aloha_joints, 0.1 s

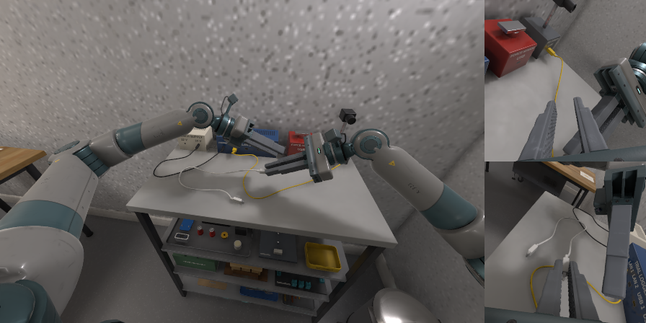R joints 67 26 -56 104 -80 62 -49, 573 95 101, -7 87 -49, 91 26 33, 10. L joints 75 52 -65 111 -76 46 28, 634 87 133, 28 -84 -47, -53 -54 65, 28. Torso joints 562. Base. Head 20 36. Camera 138 30 452, 76 27 -60, 33 -94 0
[1.314, 0.902, -1.133, 1.943, -1.330, 0.795, 0.487, 0.22, 1.164, 0.447, -0.970, 1.813, -1.404, 1.079, -0.862, 0.08, 0.562, 0.000, 0.000, 0.000, 0.341, 0.635]

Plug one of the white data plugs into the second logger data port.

[1.291, 0.913, -1.100, 1.952, -1.248, 0.807, 0.424, 0.22, 1.151, 0.464, -0.894, 1.744, -1.296, 1.145, -1.185, 0.00, 0.562, 0.000, 0.000, 0.000, 0.341, 0.635]
